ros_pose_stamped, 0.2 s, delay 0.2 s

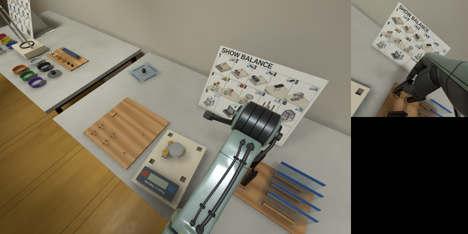R 682 184 168, 0 0 -100, 96 29 0, 0, tips 19 42 148, 22 70 149, 8 54 76, -14 51 67. Base. Camera 347 68 661, 34 50 -79, 80 -60 -3
pose: {position: {x: 0.6823, y: 0.1837, z: 0.1682}, orientation: {x: -0.594, y: -0.804, z: -0.002, w: 0.002}}
gripper: {position: 0.0004}
thumb: {thumb_x: 0.0195, thumb_y: 0.0421, thumb_z: 0.1477}
index: {index_x: 0.0219, index_y: 0.0697, index_z: 0.1488}
middle: {middle_x: 0.0082, middle_y: 0.0536, middle_z: 0.0757}
ring: {ring_x: -0.0142, ring_y: 0.0511, ring_z: 0.0670}
base: {forward: 0.0000, left: 0.0000, turn_left: 0.000}

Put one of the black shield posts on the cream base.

pose: {position: {x: 0.6470, y: 0.2319, z: 0.1700}, orientation: {x: -0.594, y: -0.804, z: -0.001, w: 0.003}}
gripper: {position: 0.0000}
thumb: {thumb_x: 0.0207, thumb_y: 0.0487, thumb_z: 0.1454}
index: {index_x: 0.0232, index_y: 0.0636, index_z: 0.1468}
middle: {middle_x: 0.0081, middle_y: 0.0536, middle_z: 0.0764}
ring: {ring_x: -0.0142, ring_y: 0.0511, ring_z: 0.0669}
base: {forward: 0.0001, left: 0.0000, turn_left: 0.000}
